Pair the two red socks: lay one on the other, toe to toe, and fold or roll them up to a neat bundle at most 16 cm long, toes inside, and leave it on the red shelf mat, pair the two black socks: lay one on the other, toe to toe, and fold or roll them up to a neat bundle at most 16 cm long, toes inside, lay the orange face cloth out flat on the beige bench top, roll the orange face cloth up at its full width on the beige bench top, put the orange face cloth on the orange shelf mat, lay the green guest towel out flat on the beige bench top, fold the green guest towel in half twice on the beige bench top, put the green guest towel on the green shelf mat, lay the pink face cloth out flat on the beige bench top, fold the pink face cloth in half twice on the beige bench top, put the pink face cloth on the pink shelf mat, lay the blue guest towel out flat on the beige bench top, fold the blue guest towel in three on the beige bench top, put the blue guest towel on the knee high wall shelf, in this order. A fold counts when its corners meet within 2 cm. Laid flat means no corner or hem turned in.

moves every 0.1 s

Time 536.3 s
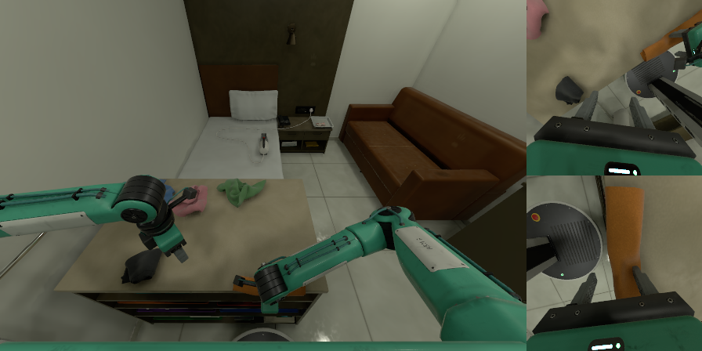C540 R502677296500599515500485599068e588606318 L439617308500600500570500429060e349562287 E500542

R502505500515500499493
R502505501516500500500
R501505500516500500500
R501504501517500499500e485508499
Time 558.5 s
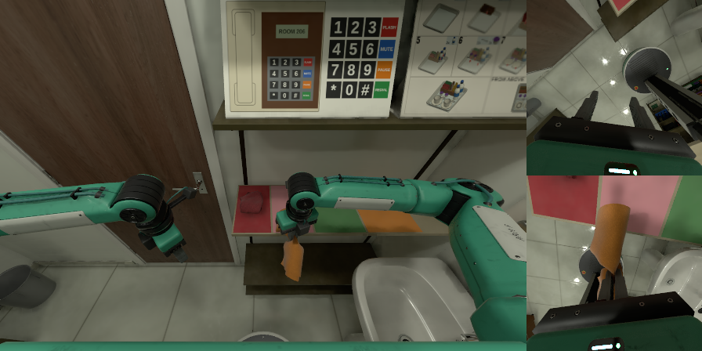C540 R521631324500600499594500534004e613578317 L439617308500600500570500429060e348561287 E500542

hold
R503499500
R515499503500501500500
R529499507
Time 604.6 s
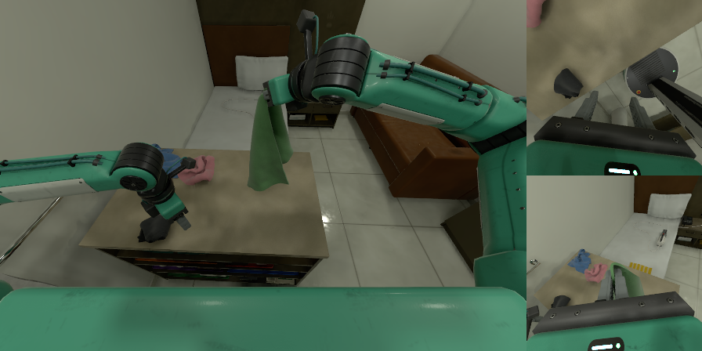C548 R500551365454550573584500554005e615547320 L439614310500600500570500429060e348558289 E500550

L506503507504501495505
L512507516509503490503
L513508519510504488500
L513508519510503487500
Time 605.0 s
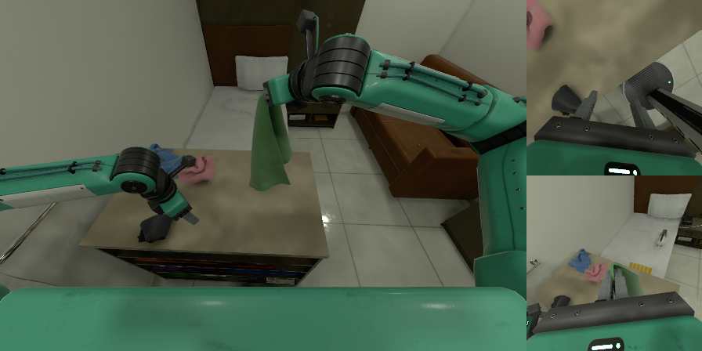C548 R500551365454550573584500554005e615547320 L443617316514598511567499426063e347560285 E500550

L513508519510503487500
L514508519511503487500
L514508520511503487500
L514509520510504487504
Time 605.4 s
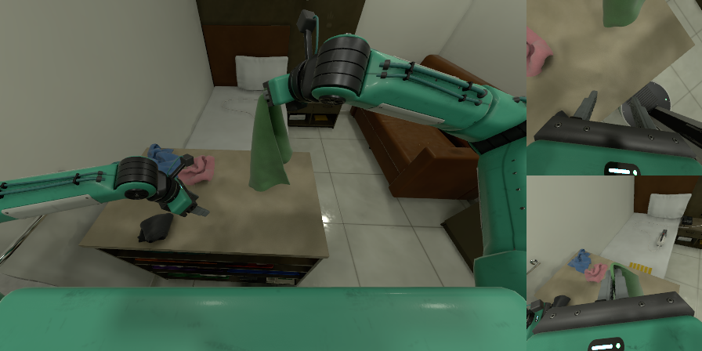C548 R500551365454550573584500554005e615547320 L449621325533591524563498422063e344564280 E500550

L514509520510504487500e498506492
L514509520511503487504e498506494
L515509519511503487500
L514509519510503487500
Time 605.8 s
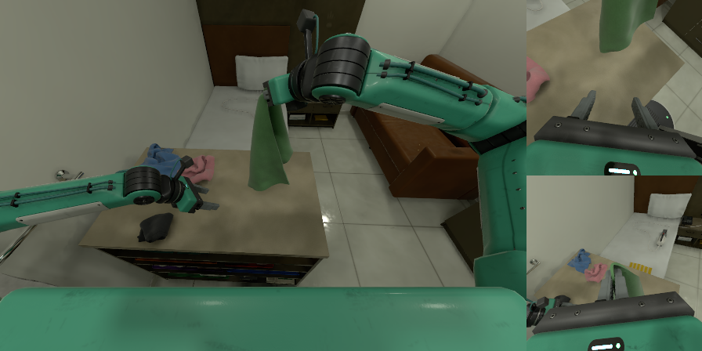C548 R500551365454550573584500554005e615547320 L455625334551579535559498419068e343567277 E500550

L514508519510503487500
L514508519511503487500
L515508519511503487500
L513508518509503488505
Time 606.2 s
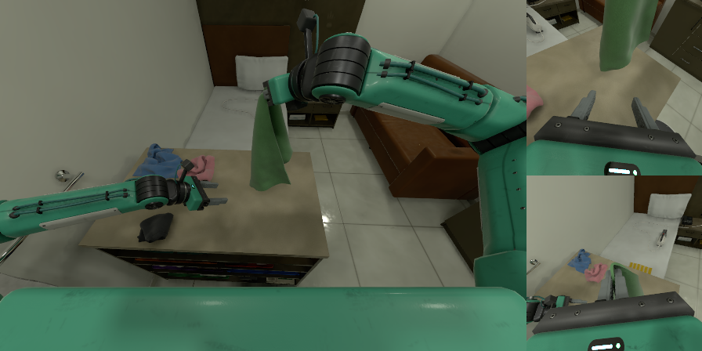C548 R500551365454550573584500554005e615547320 L461629343566562542554499416070e344573277 E500550

L508505511506502493500
L503501503503501497497
R501499498 L502498499501500499500
L501499498
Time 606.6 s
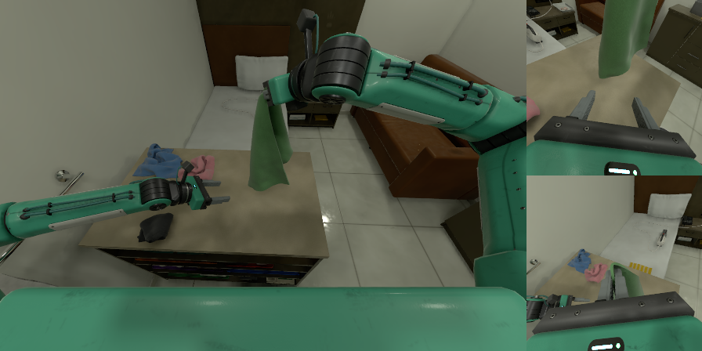C548 R500551365454550573584500554005e615547320 L462630345569557544553500415070e345575277 E500550

hold
hold
hold
hold
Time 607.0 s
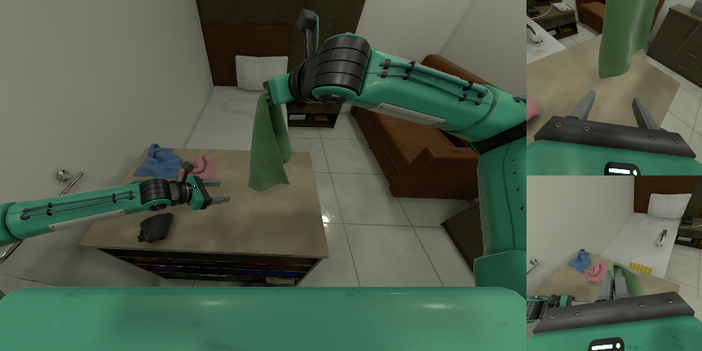C548 R500551365454550573584500554005e615547320 L462630345569557544553500415070e345575277 E500550

hold
hold
hold
hold
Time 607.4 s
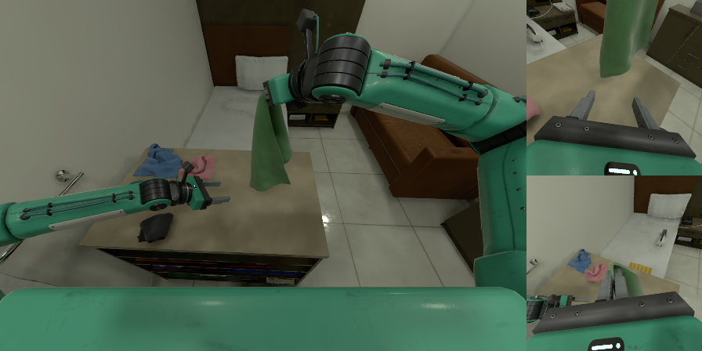C548 R500551365454550573584500554005e615547320 L462630345569557544553500415070e345575277 E500550

hold
hold
R501499499500501501500
R501497502497506504500 L503498498502498499500
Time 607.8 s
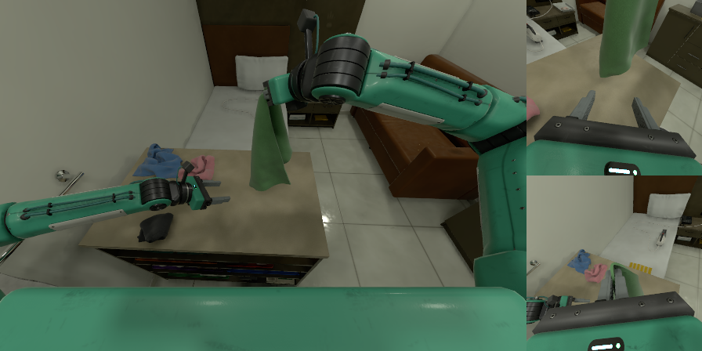C548 R500551365454550573585500553005e615547320 L462630345569557544553500415070e345575277 E500550

R501494505495511507500 L504496498503496497503
R500493506494513508500 L505494498504495496500
R500493506493513508500 L504494498505495496495
R501493506493514509500 L505494498505495496500
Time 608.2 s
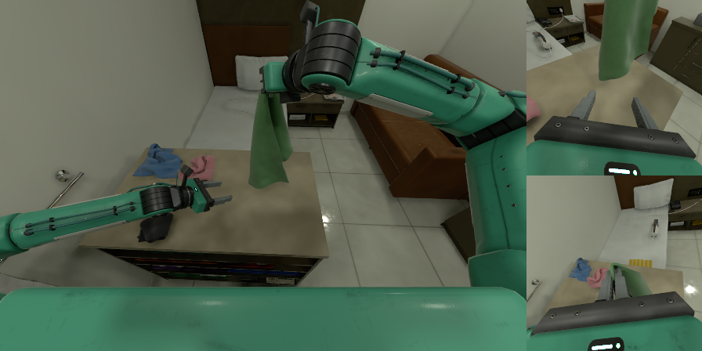C548 R500548369463553576593516534005e610547323 L464628344569550552560502420068e345581274 E500550

R502493506494514509500 L506494498504495496500
R502493506494514508500e487495507 L506494498504494496500
R502493506493514508500e486494507 L505494498505494496500
R501494506493514509500e486496506 L505494497505495495500
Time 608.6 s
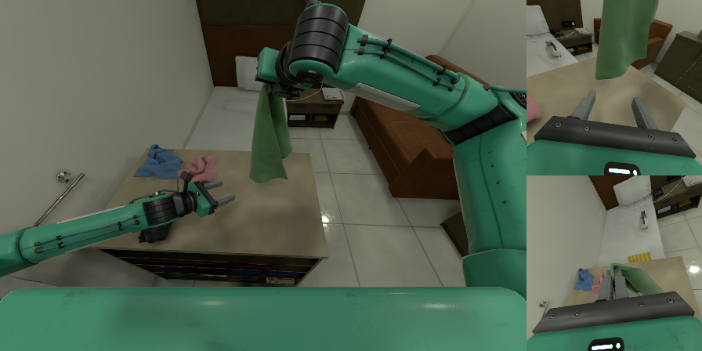C548 R500547372472556578595530512005e604546326 L466627344567542561566503425068e347590269 E500550

R501494507494514509500 L505495498504495496497
R501493507494514508500 L505495499504495496500
R501492507493514508500 L505493498505495496500
R501494506493514508500 L505494497505495496500
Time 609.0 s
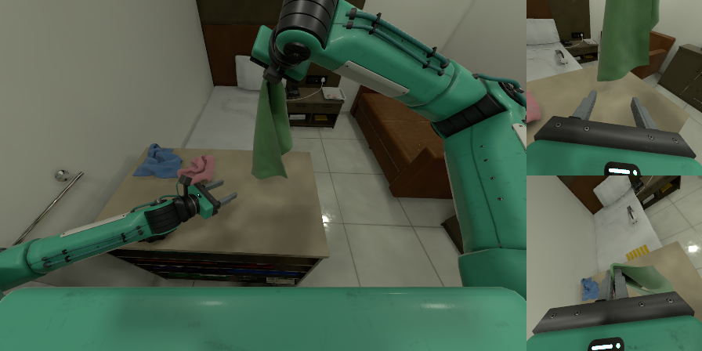C548 R500543376481561577590542489005e598543329 L468623343565534568572503430065e349597265 E500550

R502493505494514508500 L505494497505495496500
R502493506494514509500 L506495497504495496500
R502493506494514509500 L505495498504494496500
R502493507493514508500 L505494498504495496503
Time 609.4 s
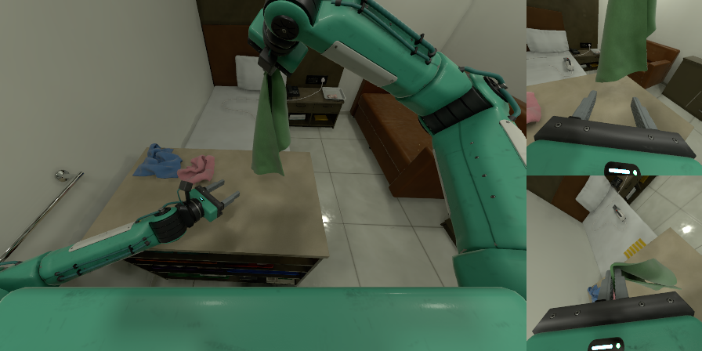C548 R501541378487566574581550469005e592542331 L469621343561527574576503436065e352606261 E500550

R501493507493514508500 L505494498505495496497
R501493506494514508500 L505494498505495496500
R501493506494514508500e489494503 L505495497504495496500
R502493506494514509500e492487501 L505495498504495496500
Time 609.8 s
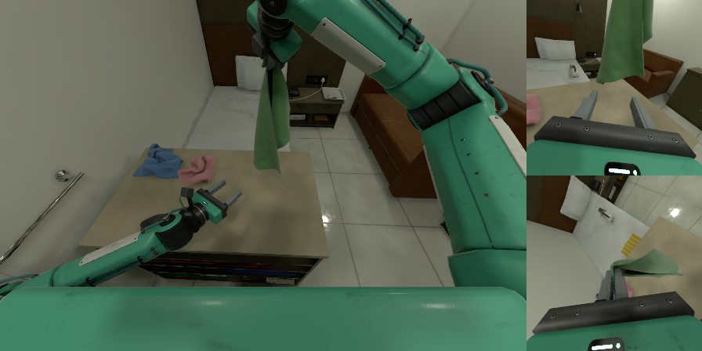C548 R501539382495573568564555446005e586541333 L471620342557517581582502442062e358616255 E500550

R501494506494513509500e495483499 L505495498505494496500
R502494506493513509500e495482498 L506495498505494496500
R502493505494513508500e495482498 L505494498504495496503
R502495503496508505500e497489498
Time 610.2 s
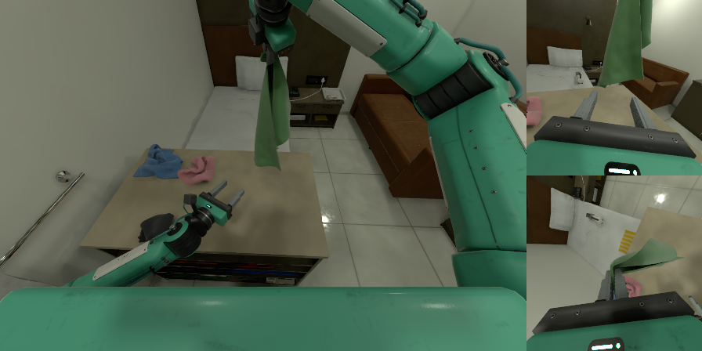C548 R501537385498579562546556431005e584534332 L473619342551509585586500449065e365625249 E500550

R501498500 L501498498501499499500
L501499499501500500495
L501499499500500500500
hold
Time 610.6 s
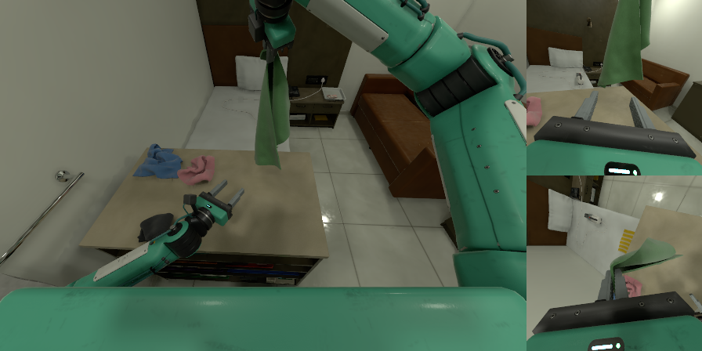C548 R501537385498579561545555430005e584532332 L473618342551509586586500449060e365626249 E500550

hold
hold
hold
L501499499
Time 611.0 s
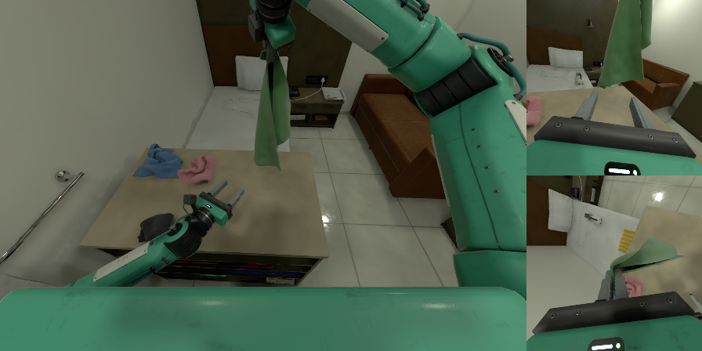C548 R501537385498579561545555430005e584532332 L473618342551509586586500449060e365626249 E500550

hold
hold
hold
hold
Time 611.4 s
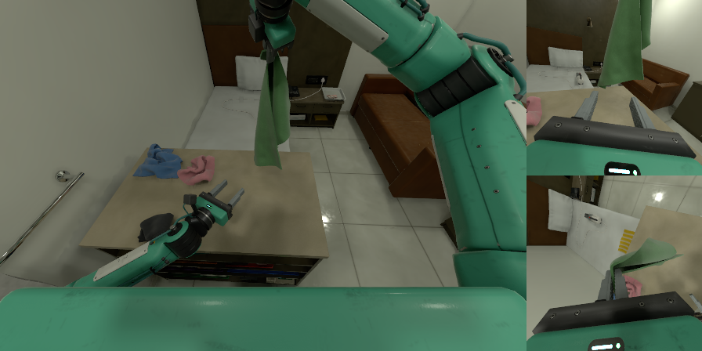C548 R501537385498579561545555430005e584532332 L473618342551509586586500449060e365626249 E500550

hold
hold
hold
hold
hold
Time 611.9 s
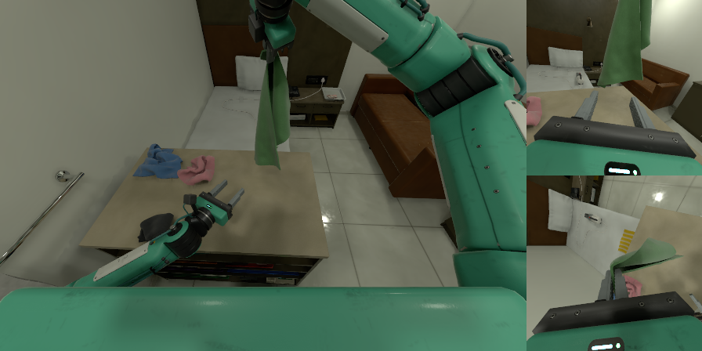C548 R501537385498579561545555430005e584532332 L473618342551509586586500449060e365626249 E500550

hold
hold
hold
hold
hold
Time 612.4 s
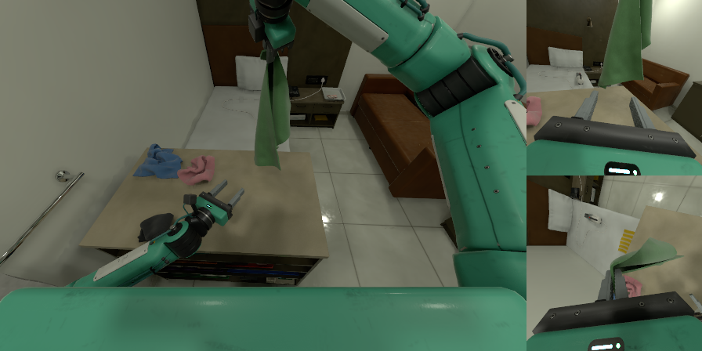C548 R501537385498579561545555430005e584532332 L473618342551509586586500449060e365626249 E500550

L503499499501499500500
L513500500503494499500
L525501501504489498500e547538495
L532501501505487498500
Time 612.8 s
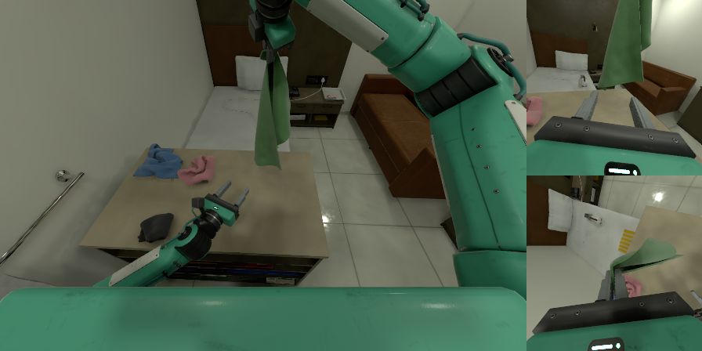C548 R501537385498579561545555430005e584532332 L478618342544505590590500456060e376635247 E500550

L533501502506487499500
L532502502506487499500
L531502502506487498500e566527488
L530502503505486498500e564520492
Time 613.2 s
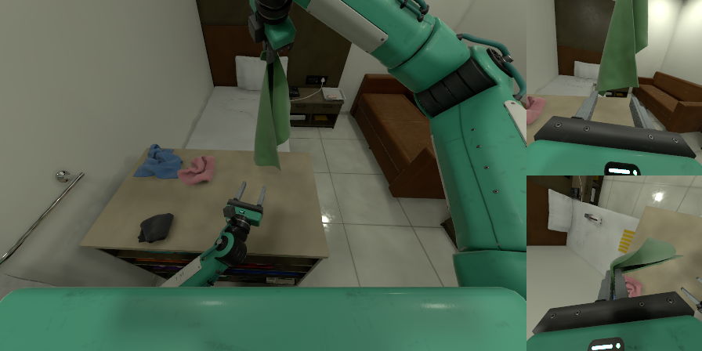C548 R501537385498579561545555430005e584532332 L491620344525496597597501475060e404650242 E500550

L530501505505486498500e562515496
L530500510506486499500
L530500514506486499500
L530500516506485500500
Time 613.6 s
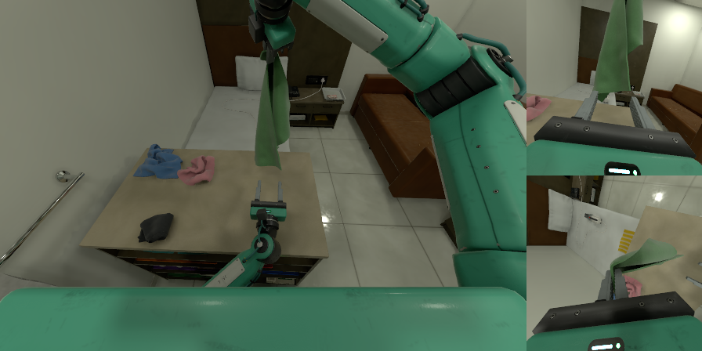C548 R501537386498579561545555430005e584532332 L504620348504488599600500496060e430654242 E500550

L528500515505486500500
L518499509503492500500
hold
hold
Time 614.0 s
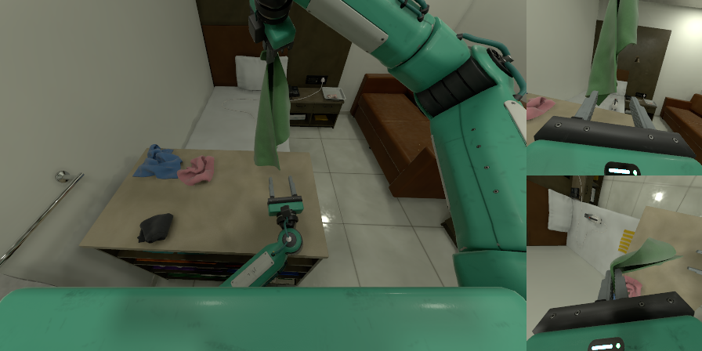C548 R501537385498579561545556430005e583532332 L512620353491483598600500510060e444653246 E500550

hold
hold
hold
L499500500
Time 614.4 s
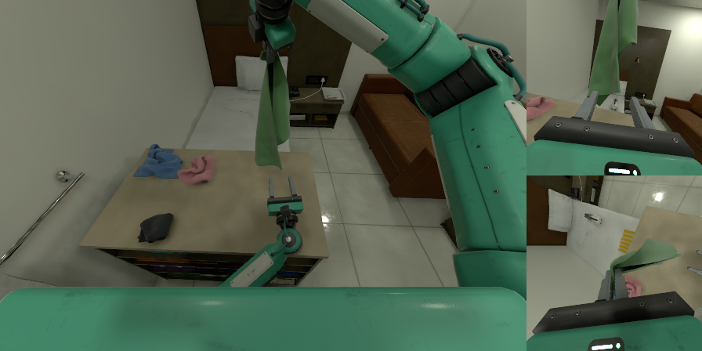C548 R501537385498579561545555430005e584532332 L512620353491483598600500509060e444654246 E500550

hold
L498499499
hold
hold
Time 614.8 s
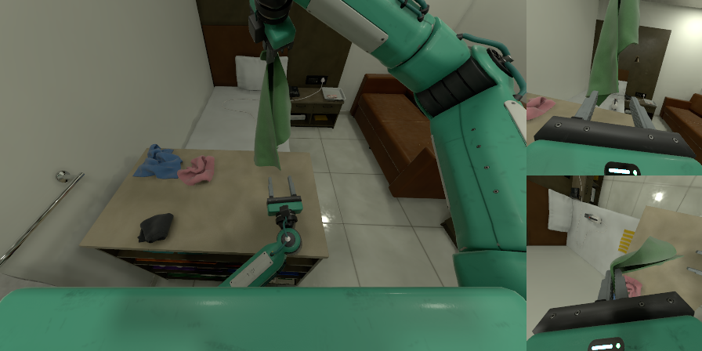C548 R501537385498579561545555430005e584532332 L512620353491483598600500509060e444654246 E500550

hold
hold
hold
hold
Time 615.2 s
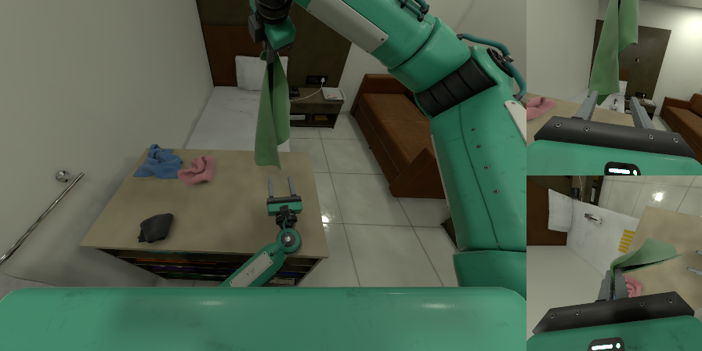C548 R501537385498579561545555430005e584532332 L512620353491483598600500509060e444654246 E500550

hold
hold
hold
hold
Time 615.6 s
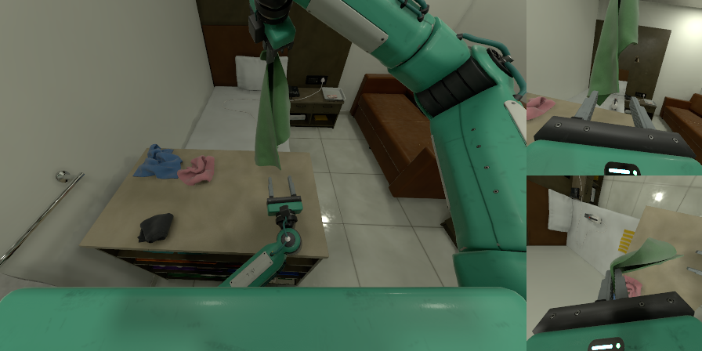C548 R501537385498579561545555430005e584532332 L512620353491483598600500509060e444654246 E500550

hold
hold
hold
hold
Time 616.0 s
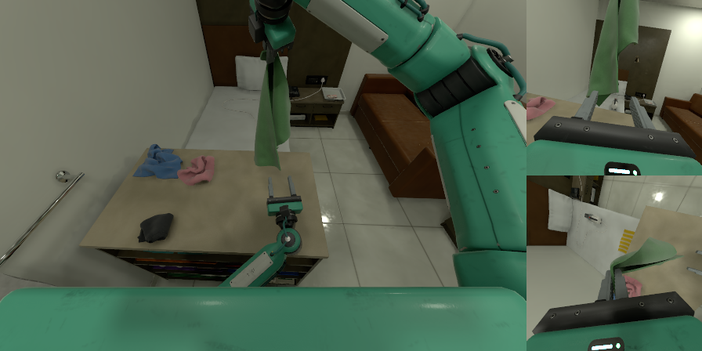C548 R501537385498579561545555430005e584532332 L512620353491483598600500509060e444654246 E500550

L500498508500500500497
L499496517500500500504
L499495521
L499495521500500500496
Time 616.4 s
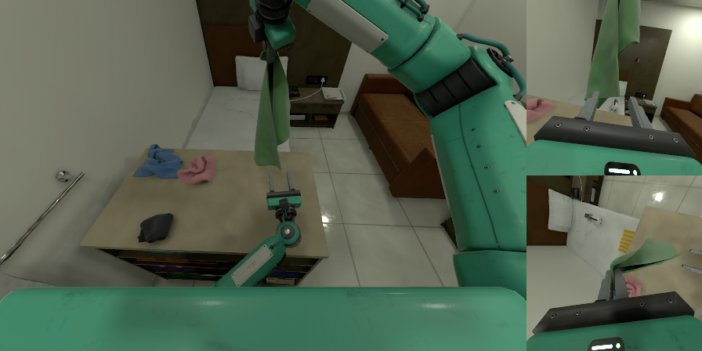C548 R501537385498579561545556430005e584532332 L512619359491483598600500509054e445653251 E500550

L499495521
L499495519
L499496511
hold
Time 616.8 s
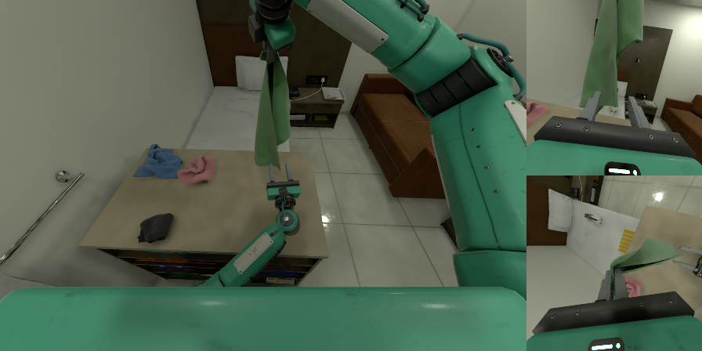C548 R501537385498579561545555430005e584532332 L512618367491483598600500509050e447652256 E500550

hold
L500499498500500500484
hold
hold
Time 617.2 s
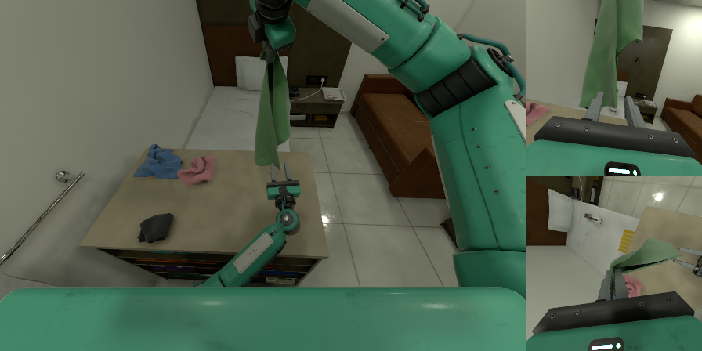C548 R501537385498579561545556430005e584532332 L512618367491483598600500509034e447652256 E500550

hold
L499499499501500499483
hold
L499500499500500500500
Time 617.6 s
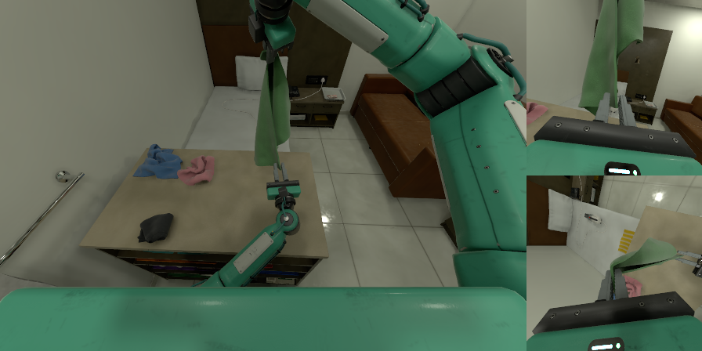C548 R501537385498579561545555430005e584532332 L512618367491483598600500509017e447652256 E500550

hold
hold
L499499499500500500483
hold
hold
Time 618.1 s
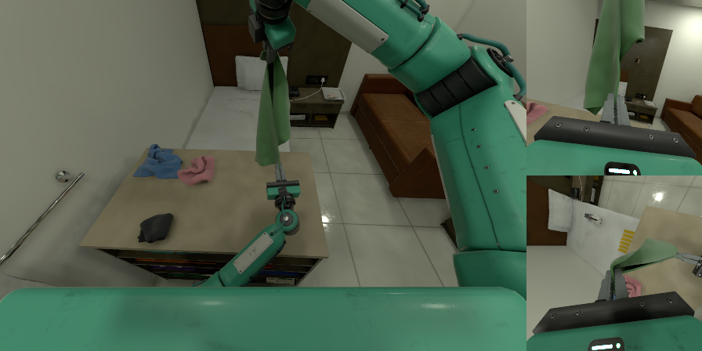C548 R501537385498579561545555430005e584532332 L512618367491483598600500509003e447652256 E500550

hold
hold
hold
hold
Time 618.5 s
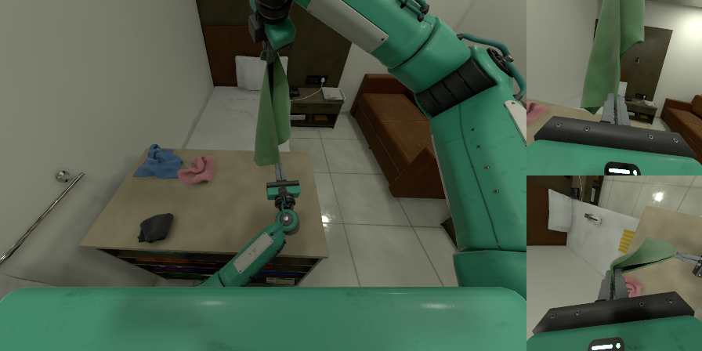C548 R501537385498579561545555430005e584532332 L512618367491483598600500509003e447652256 E500550

hold
hold
hold
hold
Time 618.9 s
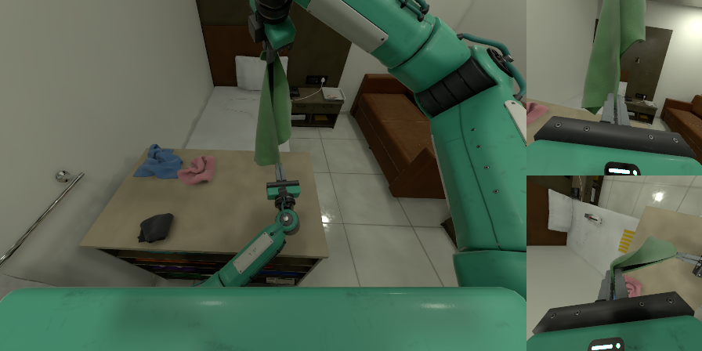C548 R501537385498579561545555430005e584532332 L512618367491483598600500509003e447652256 E500550

hold
hold
hold
hold
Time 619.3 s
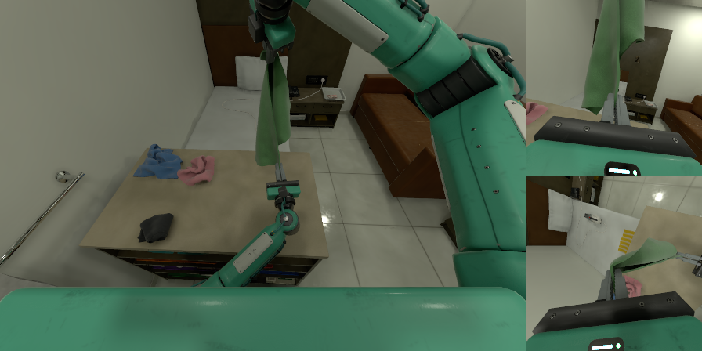C548 R501537385498579561545555430005e584532332 L512618367491483598600500509003e447652256 E500550

hold
hold
hold
hold
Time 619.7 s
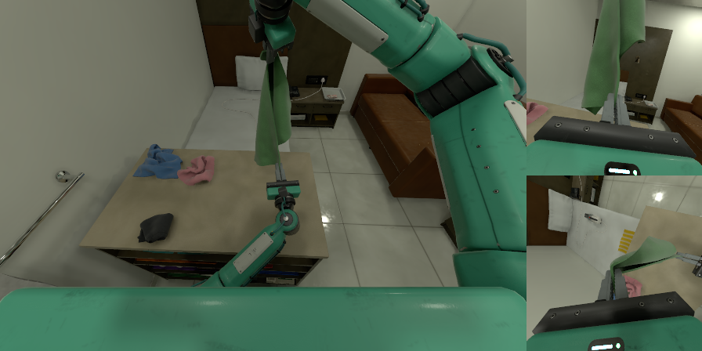C548 R501537385498579561545555430005e584532332 L512618367491483598600500509003e447652256 E500550

L500499499
hold
hold
hold
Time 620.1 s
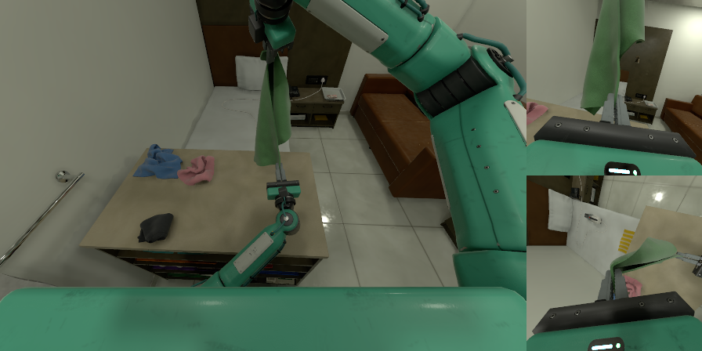C548 R501537385498579561545555430005e584532332 L512618367491483598600500509003e447652256 E500550

hold
hold
hold
hold
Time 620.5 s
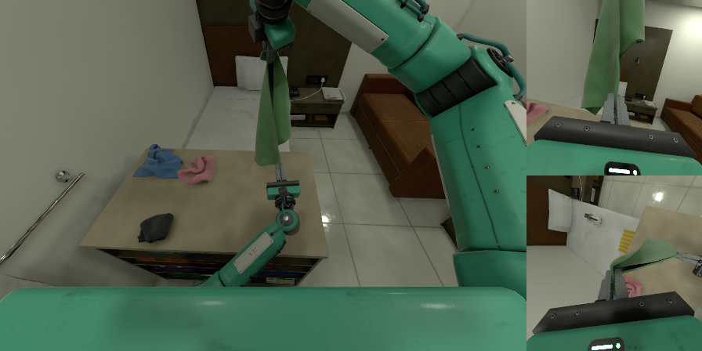C548 R501537385498579561545555430005e584532332 L512618367491483598600500509003e447652256 E500550

hold
R508504496499495497500 L489491499497506501500e483502501
R516510494498489494500 L478483499494512501500e467503500
R520513493498487492500 L473479498493515501500
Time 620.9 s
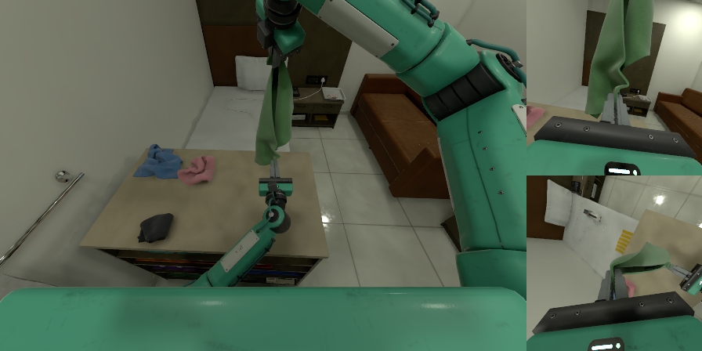C548 R506540384496580560555552434005e588534331 L506614367502489599600501498003e440653256 E500550

R520513493498486492500 L473479498494516501500
R520513494498486492500 L474479498494516501500
R519513494497486492500 L475480499494515501500e441487527
R519513493497486492500 L476481499493515501500e437480532
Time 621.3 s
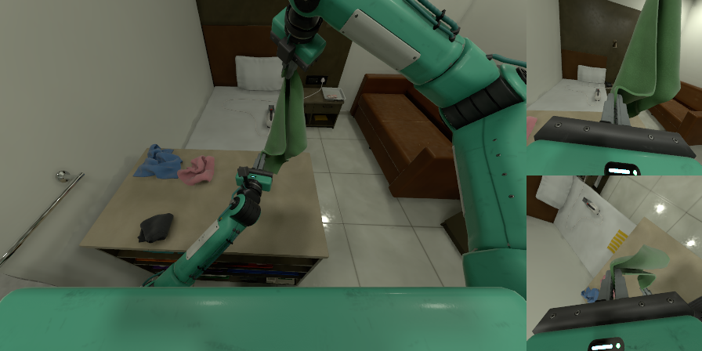C548 R514546382494583556573542446005e598538328 L495605367525498597597502475003e419650262 E500550

R519513493498486492500 L475480498493516502500
R518514492498487492500 L477478498493516502500
R516516492499487492500 L479477498493515501500
R512521492502486492500 L484476498493514503500
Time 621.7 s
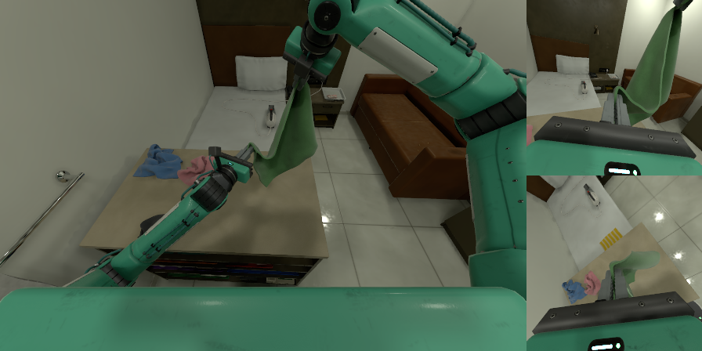C548 R522553379492584553587532462005e607542324 L485596366546509588589500454003e392637275 E500550

R508525492505485492500 L488474498493513505500
R505527492506485492500 L492472499493512506500
R503529491506486493500e517514491 L494471499493512506500
R502529491507486493500 L495470499493512506500
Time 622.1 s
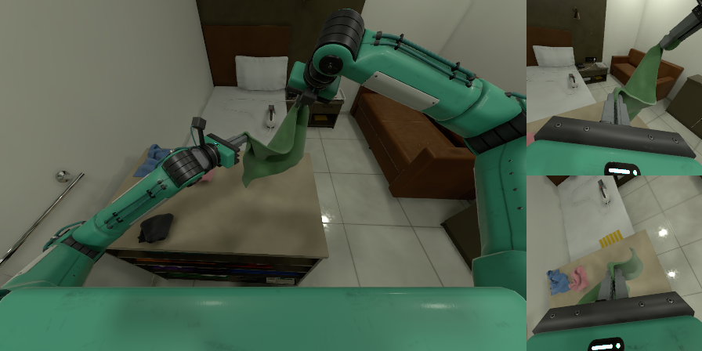C548 R524566376490580559596524485005e614548320 L482584366559522578579503439003e375617288 E500550

R502529490507485492500 L495470499493512506500
R502529490507485492500 L496470499493512506500
R502529491507485493500 L496470499493512506500
R502529491507485493500 L495471499493512506500
